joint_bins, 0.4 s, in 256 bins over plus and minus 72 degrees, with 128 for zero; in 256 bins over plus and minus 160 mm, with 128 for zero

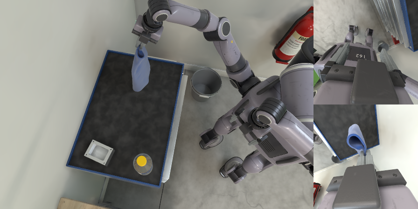R joints -19 145 27 42 119 -105 -59, 423 -533 379, 25 -26 -93, 62 -70 36, 6. L joints 152 -3 -98 71 -28 100 -105, 274 -55 293, 0 0 -100, 0 -100 0, 94. Torso joints 354. Camera 655 -55 1070, -20 -31 -93, -84 54 0

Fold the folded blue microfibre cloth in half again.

128 128 128 128 128 128 128 0 128 128 128 128 128 128 128 255 128
